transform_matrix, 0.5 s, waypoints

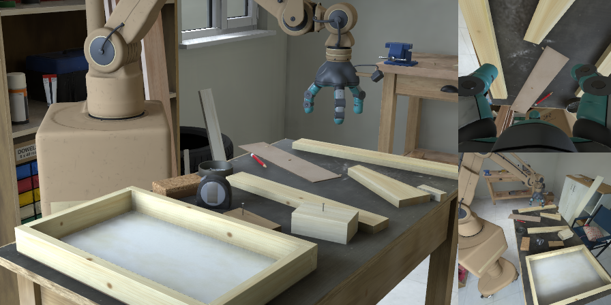R 557 -280 156, -1 0 -100, -95 -32 1, 116, tips 0 -69 119, 59 34 120, -59 34 120. Camera 61 -1706 499, 16 94 -29, 99 -16 0
matrix: 0.319 -0.948 -0.005 0.557 -0.948 -0.319 -0.002 -0.280 0.001 0.005 -1.000 0.156; gripper: 0.116; thumb: 0.000 -0.069 0.119; index: 0.059 0.034 0.120; middle: -0.059 0.034 0.120

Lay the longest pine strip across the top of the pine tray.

matrix: 0.701 -0.713 0.002 0.677 -0.713 -0.701 0.004 -0.242 -0.001 -0.005 -1.000 0.121; index: 0.060 0.034 0.119; middle: -0.060 0.034 0.119
